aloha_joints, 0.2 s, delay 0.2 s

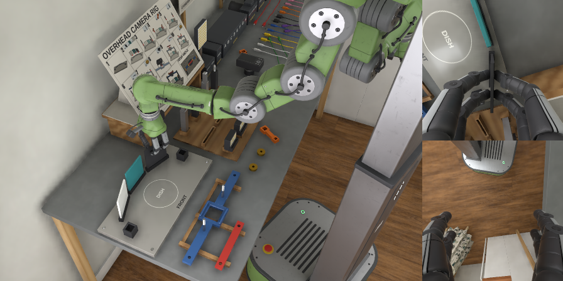R joints 89 -54 42 115 133 129 35, 84 -368 191, 0 0 -100, 98 17 0, 126, tips 18 -74 147, 18 74 147, -18 74 147, -18 -74 147. L joints 25 8 25 55 147 106 -61, 492 385 94, 1 0 -100, 100 -5 1, 0, tips 18 7 146, 18 -10 146, -18 -9 145, -18 7 146. Torso joints 842. Base. Camera -277 937 1133, 46 -50 -73, -73 -69 0
[0.431, 0.147, 0.432, 0.957, 2.561, 1.852, -1.069, 0.00, 0.018, 0.007, 0.146, 0.018, -0.010, 0.146, -0.018, -0.009, 0.145, -0.018, 0.007, 0.146, 1.546, -0.944, 0.741, 1.999, 2.326, 2.256, 0.608, 1.00, 0.018, -0.074, 0.147, 0.018, 0.074, 0.147, -0.018, 0.074, 0.147, -0.018, -0.074, 0.147, 0.842, 0.000, 0.000, 0.000]

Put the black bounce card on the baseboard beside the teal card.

[0.432, 0.144, 0.434, 0.959, 2.558, 1.855, -1.071, 0.07, 0.018, 0.013, 0.146, 0.018, -0.015, 0.146, -0.018, -0.014, 0.146, -0.018, 0.013, 0.146, 1.547, -0.944, 0.742, 1.999, 2.326, 2.256, 0.607, 1.00, 0.018, -0.074, 0.147, 0.018, 0.074, 0.147, -0.018, 0.074, 0.147, -0.018, -0.074, 0.147, 0.842, 0.000, 0.000, 0.000]
